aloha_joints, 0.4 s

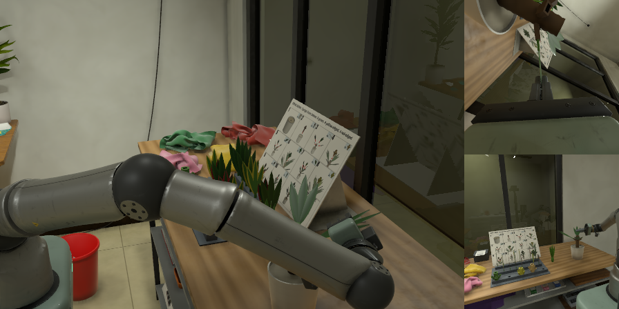R joints 47 63 25 62 59 87 -61, 675 -178 220, 36 93 -11, -45 28 85, 1. Torso joints 504. Base. Camera 230 -918 703, 26 89 -37, 96 -29 -2
[0.819, 1.106, 0.437, 1.074, 1.025, 1.519, -1.065, 0.01, 0.504, 0.000, 0.000, 0.000]

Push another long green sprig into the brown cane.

[0.817, 1.109, 0.436, 1.067, 1.025, 1.519, -1.063, 0.23, 0.504, 0.000, 0.000, 0.000]
